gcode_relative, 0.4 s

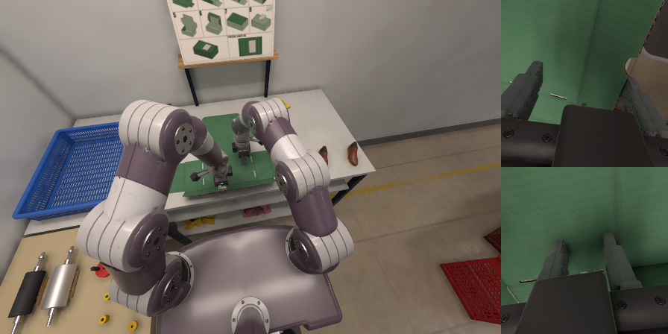R 526 -81 15, 0 0 -100, 100 -1 0, 43. L 395 30 71, 20 1 -98, -98 1 -20, 94. Base. Head -11 57. Camera 7 -14 750, 53 -11 -84, -20 -98 0

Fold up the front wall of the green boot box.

T1 G91 G1 X0.0 Y0.0 Z0.0 A0.0 B0.0 C0.0 S43.6
T2 G91 G1 X35.5 Y-0.4 Z8.0 A-0.3 B4.8 C0.1 S71.2
